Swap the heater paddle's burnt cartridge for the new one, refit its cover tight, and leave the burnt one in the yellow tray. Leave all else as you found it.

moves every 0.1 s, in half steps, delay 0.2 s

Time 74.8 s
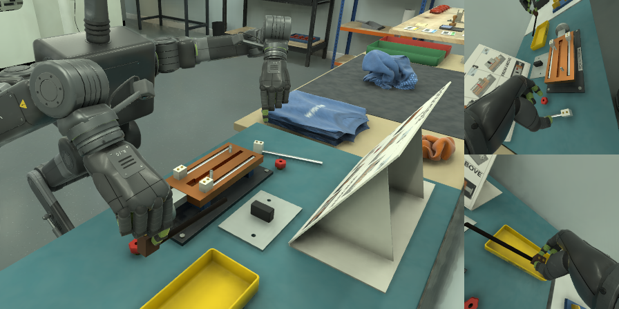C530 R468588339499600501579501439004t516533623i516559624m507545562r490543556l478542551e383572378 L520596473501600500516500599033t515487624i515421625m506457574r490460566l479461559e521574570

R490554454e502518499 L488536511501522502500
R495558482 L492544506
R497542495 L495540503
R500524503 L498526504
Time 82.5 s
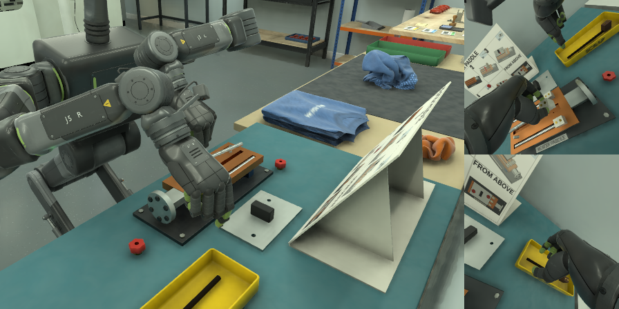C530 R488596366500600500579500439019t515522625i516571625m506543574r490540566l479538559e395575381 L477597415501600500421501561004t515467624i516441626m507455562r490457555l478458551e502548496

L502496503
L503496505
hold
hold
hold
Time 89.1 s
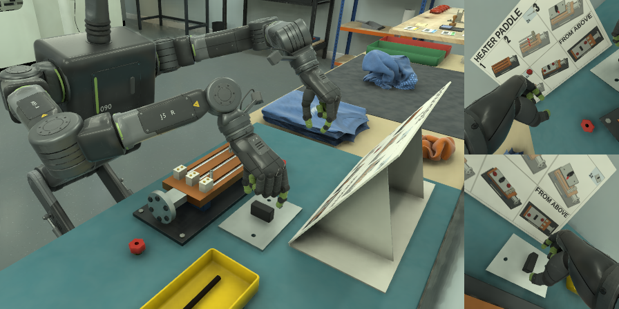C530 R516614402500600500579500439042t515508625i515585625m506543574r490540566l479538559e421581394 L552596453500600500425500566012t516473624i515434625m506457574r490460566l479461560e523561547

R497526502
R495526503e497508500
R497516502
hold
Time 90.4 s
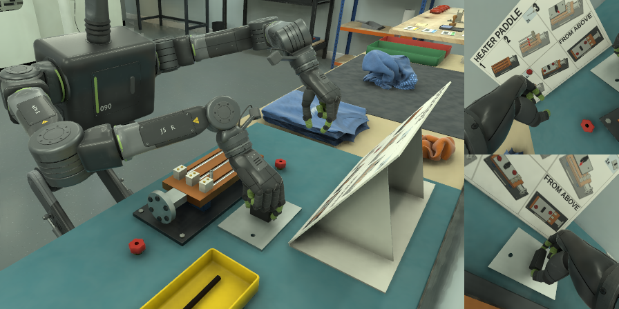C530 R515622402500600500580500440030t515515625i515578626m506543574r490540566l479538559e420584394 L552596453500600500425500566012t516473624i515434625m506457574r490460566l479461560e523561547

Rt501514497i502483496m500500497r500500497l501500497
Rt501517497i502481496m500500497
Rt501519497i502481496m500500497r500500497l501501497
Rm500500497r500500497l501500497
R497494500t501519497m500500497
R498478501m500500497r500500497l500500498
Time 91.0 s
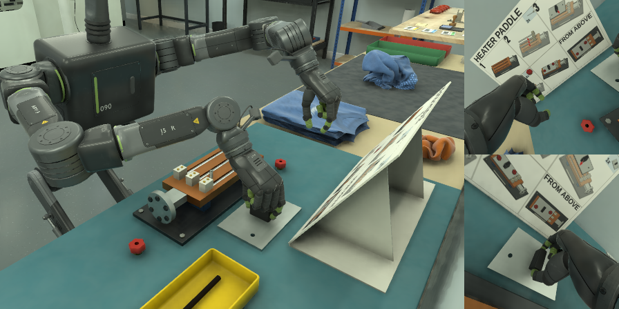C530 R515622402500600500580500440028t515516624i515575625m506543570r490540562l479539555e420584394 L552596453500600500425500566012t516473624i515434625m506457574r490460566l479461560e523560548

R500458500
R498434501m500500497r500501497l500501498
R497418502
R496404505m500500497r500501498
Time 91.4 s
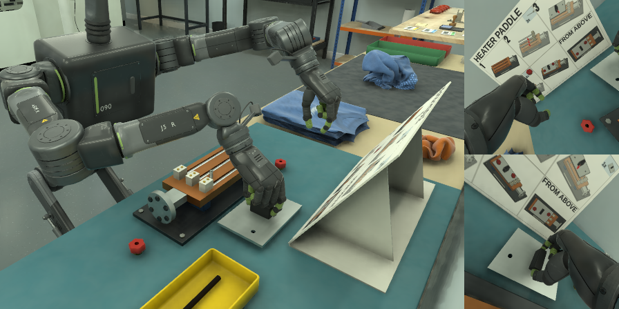C530 R515617402499600500580501440028t515516624i515575625m506543567r490540559l479539553e420581394 L552596453500600500425500566012t516473624i515434625m506457574r490460566l479461560e523560548

R493402507r500501498l500501499
R482420523e503456505
R468442545m500501499r500501499e494468499 Le499496498
R449466567e488482494
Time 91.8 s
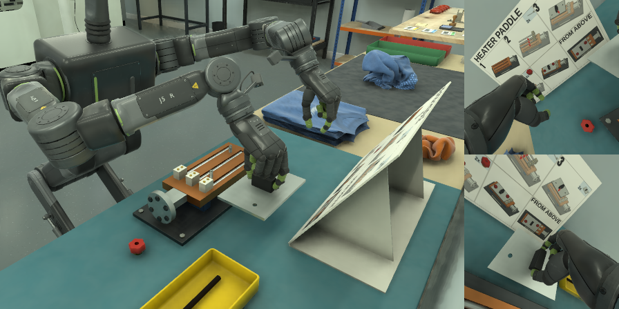C530 R515598403500600500580500440028t515516624i515575625m506543564r490541557l479540552e422572395 L552596453500600500425500566012t516473624i515434625m506457574r490460566l479461560e523561548

R435478582m500501499r499501499l500501499
R430490588
R433496586
R442506577501502502500
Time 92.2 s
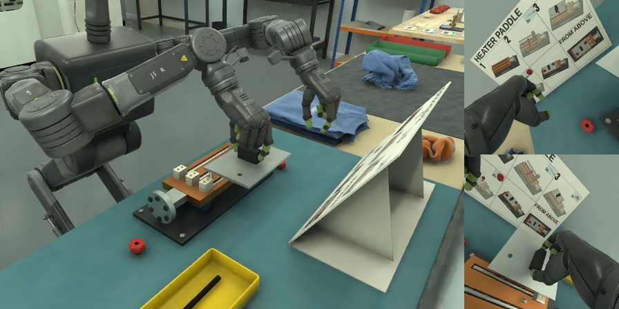C530 R502592420500600500580500440029t515516624i515575625m506545563r490542556l478542551e419569394 L551596453500600500425500566012t516473624i515434625m506457574r490460566l479461560e523560548

R451518563e501492502
R470530538e493486497
R488532511e491496494
R497522500
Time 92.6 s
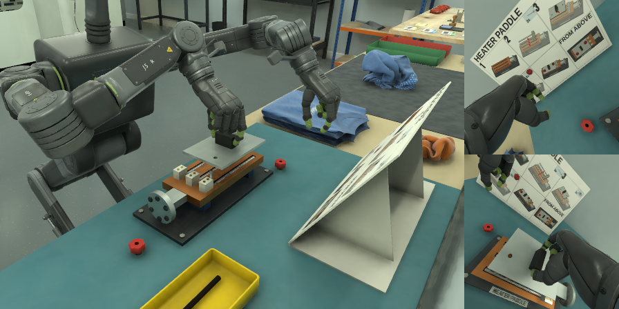C530 R493595433500600500579500439029t515516624i515575625m506545563r490542556l478542550e419568394 L552596453500600500425500566012t516473624i515434625m506457574r490460566l479461560e523560548

R497512500
hold
hold
R497494500
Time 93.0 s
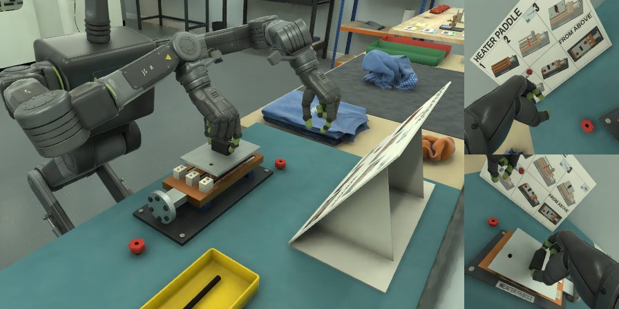C530 R493600433499600500579501439029t515516624i515575625m506545563r490542556l478542550e419569393 L552596453500600500425500566012t516473624i515434625m506457574r490460566l479461560e523560548

hold
R497496500
R496502501
R494506502
R493508500
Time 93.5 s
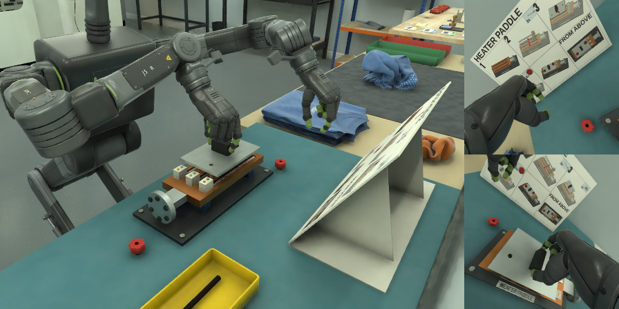C530 R493600433499600500579501439029t515516624i515575625m506545563r490542556l478542550e419569393 L552596453500600500425500566012t516473624i515434625m506457574r490460566l479461560e523560548

R496508501
R497508500
R498508501
R496508501
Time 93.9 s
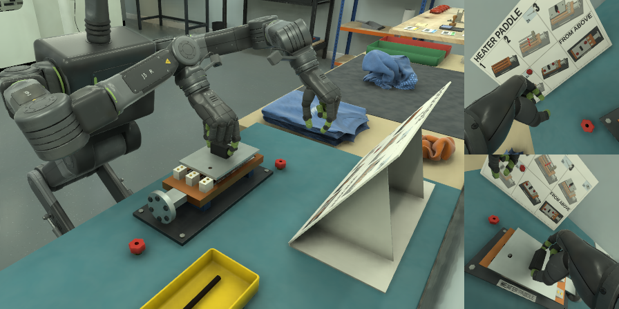C530 R492602433500600500579500439029t515516624i515575625m506545563r490542556l478542550e418571393 L552596453500600500425500566012t516473624i515434625m506457574r490460566l479461560e523560548

R496508501
R494508499
R496508501
R496508501
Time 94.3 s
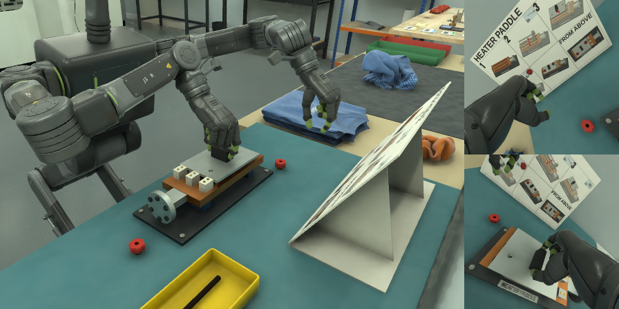C530 R492605433499600500579501439029t515516624i515575625m506545563r490542556l478542550e418572393 L552596453500600500425500566012t516473624i515434625m506457574r490460566l479461560e523560548

R497508500
R497504500
hold
hold
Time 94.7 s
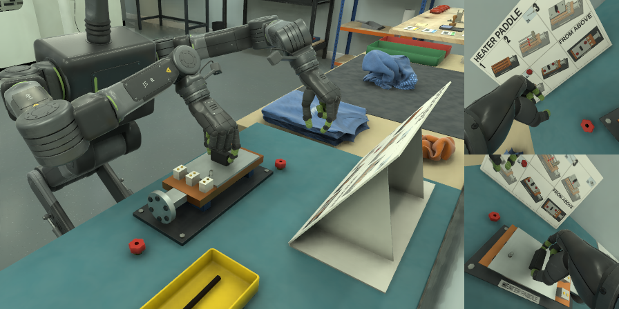C530 R492607433500600500579500439029t515516624i515575625m506545563r490542556l478542550e418573392 L551596453500600500425500566012t516473624i515434625m506457574r490460566l479461560e523560548

Rt501516497i501484497r500501500 Lt500502500i500498500
R498504501t501507499i501493499 L493498500t500508500i500492500
Rt500499500i500501500r500499500 L473496504t500509500i500491500
Rr500499500 L450494508
Rt500499500i500502500 L429502513
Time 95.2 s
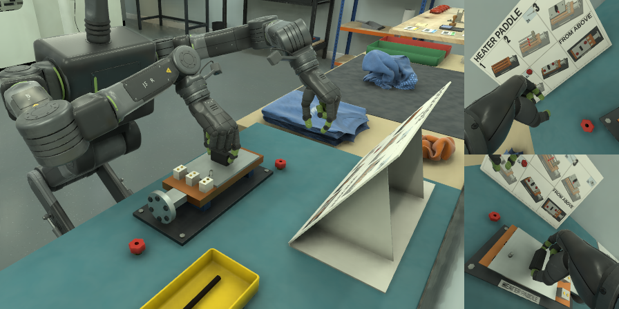C530 R492607433500600500579500439030t515515624i515576625m506545563r490543556l478542550e418573393 L551596453500600500425500566019t515477624i516429625m506457574r490460566l479461560e523560548

R496496501t500498500i500502500 L422516513
R496472501t500496500i500505500m500500501 L441542510
R492450496t500493500i500509500m500499505r500498503l500499503 L468562503
R480446475500498500500t500495500m500500506r500499506l501497504 L488562501e504522499
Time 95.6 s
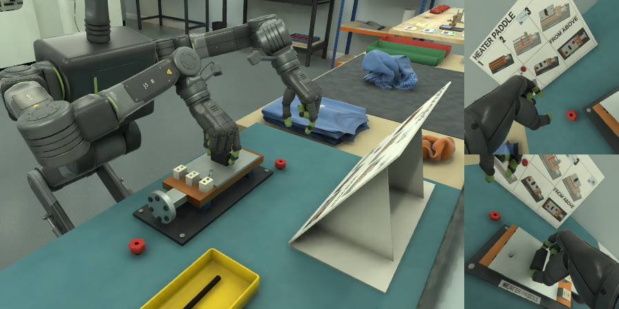C530 R492607434499600500579501439033t515513624i515579625m506545563r490542556l478542550e418573393 L537599456501600499425501566026t515482624i515424625m506457574r490460566l479461560e523561551

R462456449500496500500i500504500m500500506r500499505l500499505 L494544499e503514500
R447472425500494500500m500500506l500499503 L494522499e502508499
R440486410499492498500m500499505r500500502l500500502e405506452 Le502502499
R436496408502492499500r500500502l500500502e399514456
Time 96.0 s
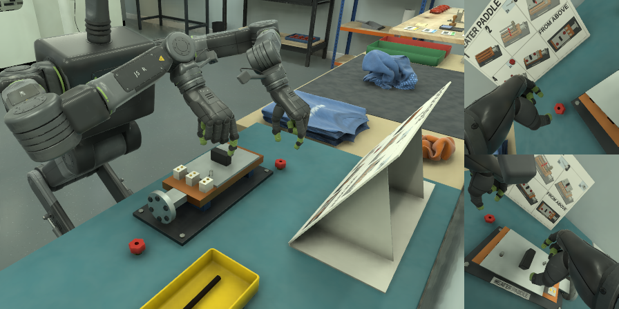C530 R486597424499600500581500441042t515508624i515586625m506544570r490540561l478540555e409570387 L535611456500600500425500566026t515482624i515424625m506457574r490460566l479461560e524564552

R433496408500492500500m500500502r500500502l501500502e393516462
R433500408500492500500r500500502e395520471
R435500404500492500500r500500502l501500502e396518480
R434500402500492500500r500500502e396518487
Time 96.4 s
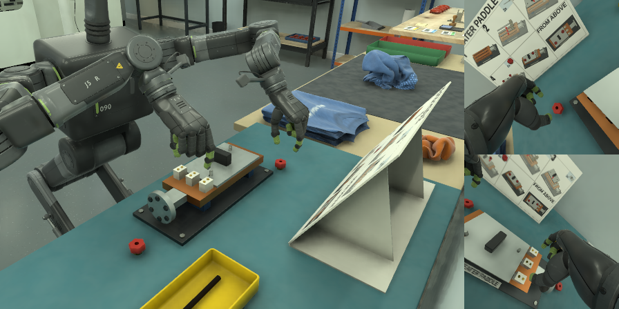C530 R474597407500600500584500446042t515508624i515586625m506543574r490540563l478540557e387573379 L534610456500600500425500566026t515482624i515424625m506457574r490460566l479461560e524564552

R435498404500492500500r500500502e402512495
R440504410500492500500
R447512420500494500500
R462540446500496500500l500499501
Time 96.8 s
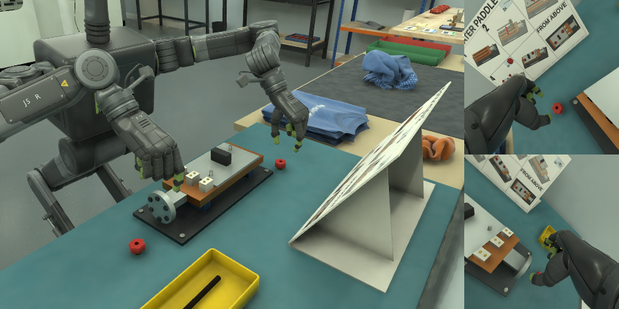C530 R461597387500600500587500451042t515508624i515586625m506544574r490540566l479540559e366576377 L534610456500600500425500566026t515482624i515424625m506457574r490460566l479461560e524564552

R479558473
R491558491
R497542500
R498524501
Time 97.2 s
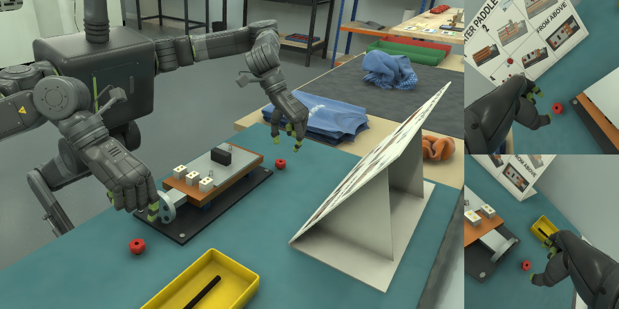C530 R454606376500600501588500453042t515508624i515586625m506544574r490540566l479539560e357581379 L534611456500600500425500566026t515482624i515424625m506457574r490460566l479461560e524564552

R498510501
hold
hold
R500498503
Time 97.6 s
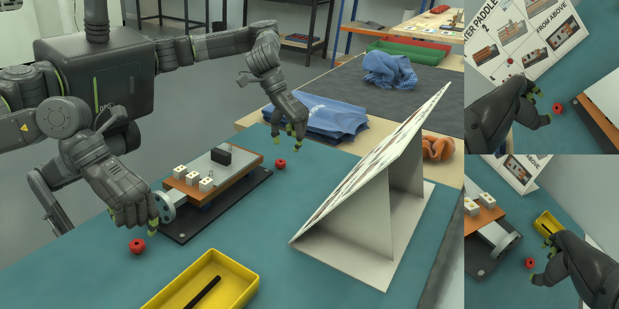C530 R454611376500600500588500453042t515508624i515586625m506544574r490540566l478539560e356582379 L534610456500600500425500566026t515482624i515424625m506457574r490460566l479461560e524564552

hold
hold
hold
R500498503 L500498503
R501498504 L502498503
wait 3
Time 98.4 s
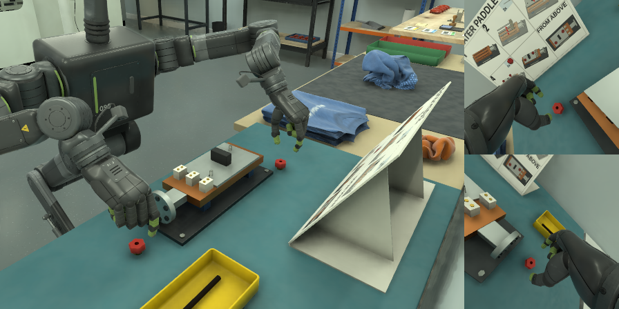C530 R454611376500600500588500453042t515508624i515586625m506544574r490540566l478539560e356582379 L535610456500600500425500566026t515482624i515424625m506457574r490460566l479461560e524564552

L494504502500512500500
L490510500500526500500
L491514501500532500500
L494514502499534498500
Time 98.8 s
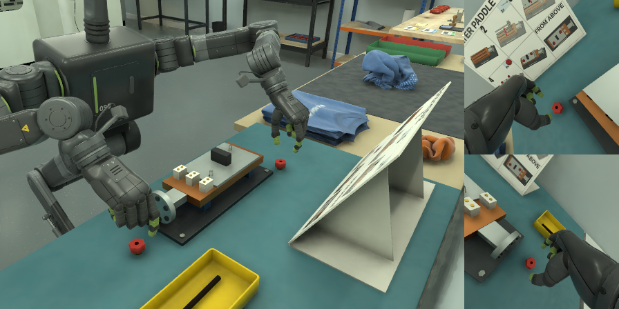C530 R454611376500600500588500453042t515508624i515586625m506544574r490540566l478539560e356582379 L534612456500600500433500574026t515482624i515424625m506457574r490460566l479461560e524565553

L494514502500534500500
L492514499500534500500
L492514499500532500500
L493516500498530501500
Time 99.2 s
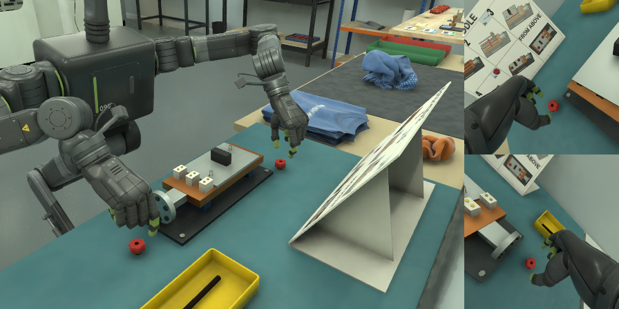C530 R454611376500600500588500453042t515508624i515586625m506544574r490540566l478539560e356582379 L532616455501600500453500589026t515482624i515424625m506457574r490460566l479461560e524568556

L493520500498520501500
L496524501500510500500
L496528501
L497528502500502500500e501508502
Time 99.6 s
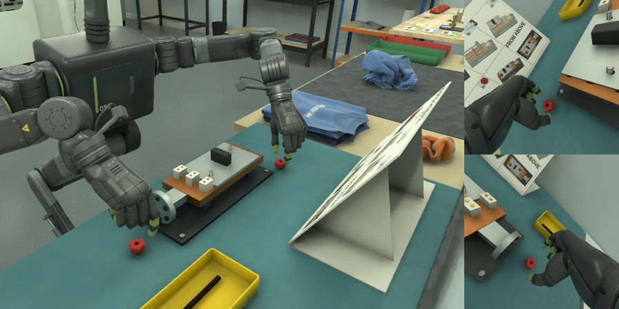C530 R454611376500600500588500453042t515508624i515586625m506544574r490540566l478539560e356582379 L531620455500600500465500594026t515482624i515424625m506457574r490460566l479461560e524571557

L497516502
L500504503
hold
hold
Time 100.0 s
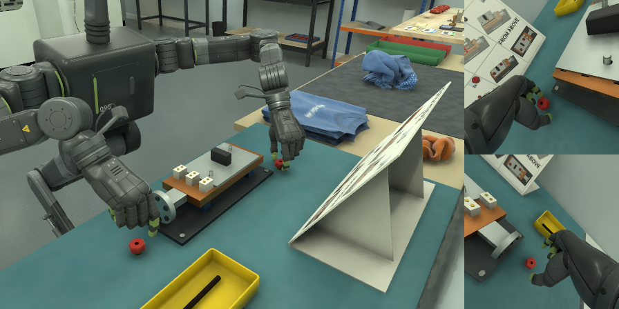C530 R454611376500600500588500453042t515508624i515586625m506544574r490540566l478539560e356582379 L531624455500600500466500594026t515482624i515424625m506457574r490460566l479461560e524572557

R499522498500504500500t500503500i500496500 Lt500497500i500502500
R500544497500510500500t500508500i500494500 Lt500491500i500508500
R498550497500510500500t500505500 Lt500488500i500512500
R497538500500506500500t500504500i500495500e494506502 Lt500489500i500512500
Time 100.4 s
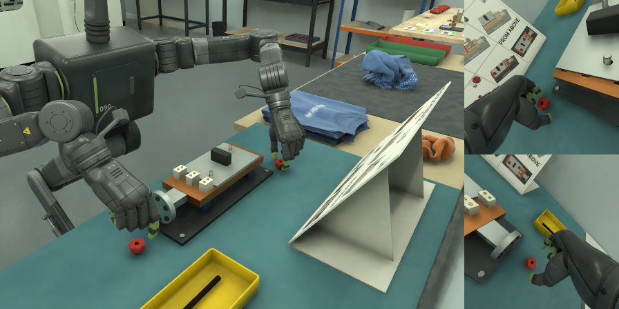C530 R454616376500600501587500450038t515510624i515583625m506544574r490540566l478539560e356584379 L531624455500600500466500594022t516479624i515427625m506457574r490460566l479461560e524572557

R497532500t500503500i500495500 L498498501t499492500i500509500
R498528501i500495500 Lt500495498i501506498m500500499r500500499l500500499
R498520501t500503500i500497500 Lt501488496i502512496m500500497r500500497l501500497
Ri500497500 Lt502483494i503517493
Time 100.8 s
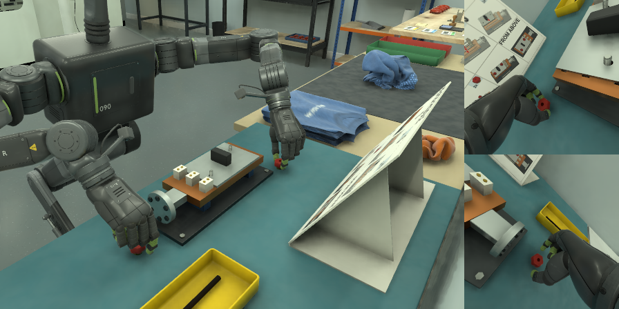C530 R454624376500600501585501448030t515515624i515577625m506544574r490540566l479539560e355586379 L531624455500600500466500594012t515472625i515434626m506457574r490460566l479461560e524572557

R498498501t501508499i501491499m500500498r500500498l500501498 Lm500500497r500500497
Rt500501500i500498500m501500500r500499500l500501500 L498492501t502481494i502518494m500500497r500500497l501500497
Ri500502500m500500501r500500501 L500470500m500500497
Rm500500501r500500501l501500501 L500444497m500500497r500500497
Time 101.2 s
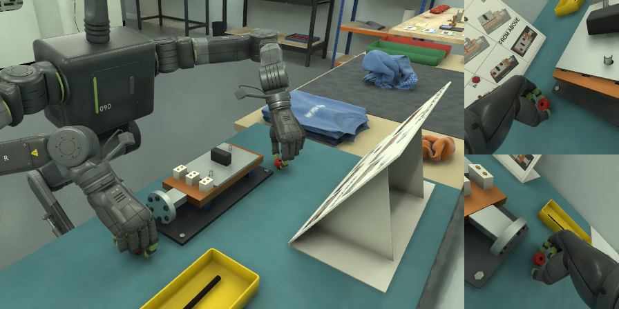C530 R454625376500600501585501448023t515520624i516571625m507544573r490540565l478539559e355586379 L531623455500600500466500594011t515472624i515435625m506457569r490460562l479461556e524572557

L500418500t502482495m500500497r500499497l500500498
L497402502e495458496
L483402500500496500500m500500497r500499497l500499498
L462418495500490500500
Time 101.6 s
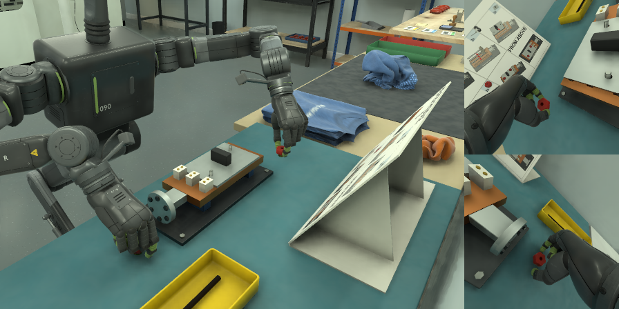C530 R454625376500600501585501448027t515517624i515576625m506544574r490540566l479539560e355586379 L531606455500600500465500594011t515471624i515434625m506457566r490459559l479461553e523566557

L437446490500482500500
L419472488500476500500m500499498r500499499l500499499
L402488485500472500500
L394494481500470500500e490456441
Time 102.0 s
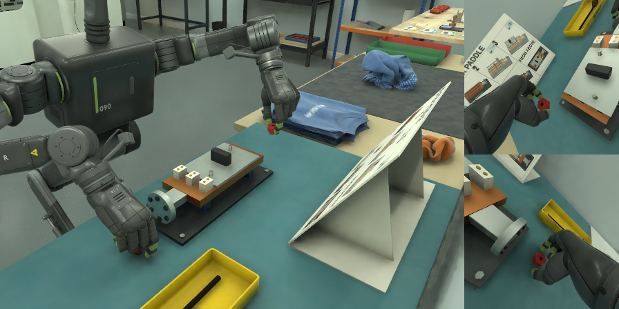C530 R454625376500600501585501448027t515517624i515576625m506544574r490540566l479539560e355586379 L520596453500600500455501589011t515471624i515434625m506457564r490459557l479460552e522559552

L403500483500472500500m500499499r499499499l500499499
L419510488500478500500
L452522494500486500500
L482530498
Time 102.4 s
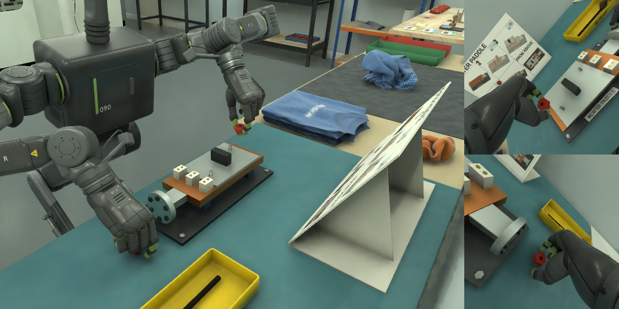C530 R454625375500600501585501448027t515517624i515576625m506544574r490540566l479539560e355586379 L500597449501600500438501579012t515471624i515434625m506455562r490458556l478459551e521551540

L497524502
L500510503
hold
hold
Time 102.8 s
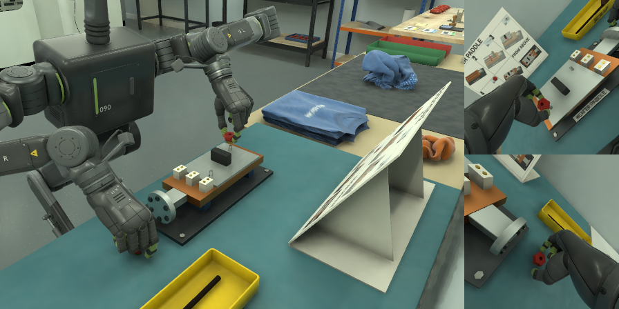C530 R454625375500600501585501448027t515517624i515576625m506544574r490540566l479539560e355586379 L498602449501600500436501577012t515471624i515434625m506455562r490458556l478458551e521553538

hold
L501500504
L502502503
L501506502
L498508501
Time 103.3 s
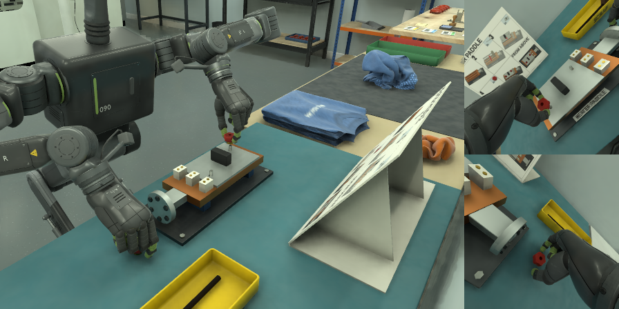C530 R454625375500600501585501448027t515517624i515576625m506544574r490540566l479539560e355586379 L498602449501600500436501577012t515471624i515434625m506455562r490458556l478458551e521553538

L497510502
L498508501
L501508502
L501510502
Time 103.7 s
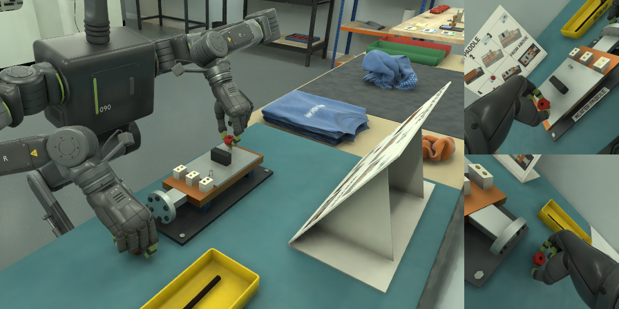C530 R454625375500600501585501448027t515517624i515576625m506544574r490540566l479539560e355586379 L497604449501600500436501577012t515471624i515434625m506455562r490458556l478458551e521554537

L500510503
L500508503t501482494r500499500
hold
hold
